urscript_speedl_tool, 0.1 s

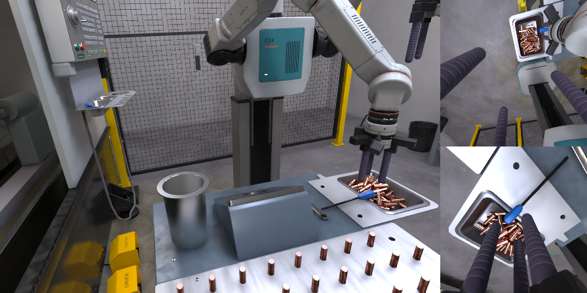R 394 358 616, -1 100 1, -97 -1 -26, 40. L 539 59 695, 0 100 0, -96 0 -26, 116. Camera 1137, -2 38 93, 100 5 0

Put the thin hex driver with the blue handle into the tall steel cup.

speedl(in_tool([0.002, -0.036, 0.027, 0.00, 0.00, 0.00]), a=5) # right
rq_move(167) # right
speedl(in_tool([0.000, 0.000, 0.000, 0.00, 0.00, 0.00]), a=5) # left
rq_move(0) # left
